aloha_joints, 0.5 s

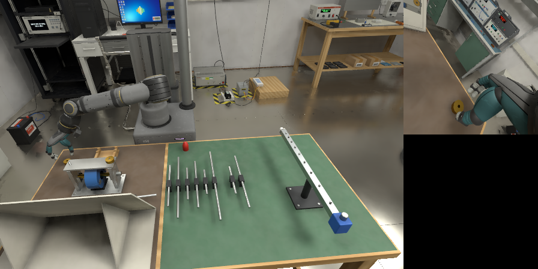R joints 157 -65 90 126 91 44 -37, 304 -345 47, 0 0 -100, 25 -97 0, 44, tips 13 11 104, 18 67 105, 3 67 105. Torso joints 486. Base. Camera 1022 159 637, -80 5 -60, 9 100 -2
[2.748, -1.130, 1.564, 2.199, 1.591, 0.762, -0.649, 0.54, 0.013, 0.011, 0.104, 0.018, 0.067, 0.105, 0.003, 0.067, 0.105, 0.486, 0.000, 0.000, 0.000]

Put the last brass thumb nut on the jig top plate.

[2.766, -1.146, 1.649, 2.214, 1.682, 0.708, -0.691, 0.26, 0.013, 0.022, 0.103, 0.017, 0.060, 0.105, 0.003, 0.063, 0.104, 0.486, 0.000, 0.000, 0.000]
